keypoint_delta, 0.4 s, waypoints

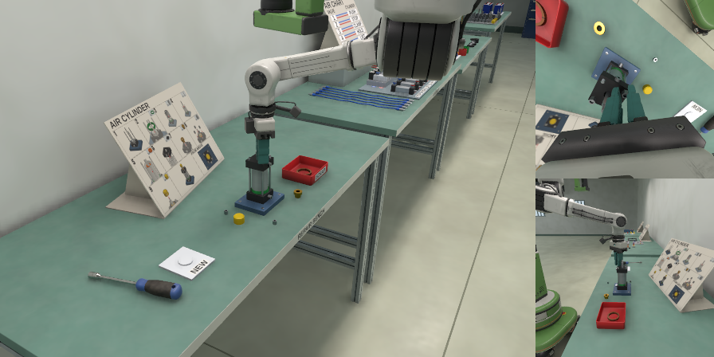R -11 526 1169, 0 100 0, 20 0 -98, 14. Base. Camera 684, 0 45 89, 100 -1 0

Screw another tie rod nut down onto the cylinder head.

R500499499477501485522501517 B500500500
